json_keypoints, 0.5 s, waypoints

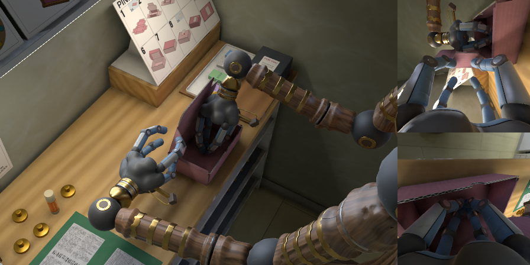R 595 -73 823, 2 47 -88, 69 63 35, 1, tips 0 -7 179, 8 2 178, 2 13 182, -7 4 180. L 650 61 947, 2 -100 -7, -57 5 -82, 55, tips 0 37 179, 36 -1 178, 0 -37 179, -38 0 179. Base. Camera 171 737 1983, 32 -56 -77, -85 -53 4
{"right": {"points": [592.7, -129.4, 929.3, 588.0, -79.6, 819.7, 602.6, -66.2, 827.2], "thumb": [0.0, -7.4, 178.6], "index": [7.5, 2.4, 177.6], "middle": [1.9, 13.4, 181.9], "ring": [-7.3, 3.9, 179.7]}, "left": {"points": [647.5, 180.6, 955.8, 628.8, 62.7, 916.5, 671.8, 59.2, 977.5], "thumb": [0.0, 36.9, 178.6], "index": [36.1, -1.2, 178.1], "middle": [0.4, -37.4, 179.1], "ring": [-37.6, 0.0, 178.8]}, "base": [0.0, 0.0, 0.000]}

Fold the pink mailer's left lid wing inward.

{"right": {"points": [594.5, -127.6, 916.1, 590.3, -77.9, 806.6, 604.1, -65.2, 813.6], "thumb": [0.0, 15.6, 163.2], "index": [-23.9, -0.3, 154.4], "middle": [-0.1, -26.6, 152.9], "ring": [27.5, -0.1, 151.9]}, "left": {"points": [643.5, 150.6, 953.3, 624.2, 32.6, 913.8, 668.0, 29.2, 975.6], "thumb": [0.0, 37.5, 179.3], "index": [39.6, 0.9, 179.8], "middle": [0.4, -37.7, 179.2], "ring": [-37.9, 0.0, 179.3]}, "base": [-0.1, 0.0, 0.000]}
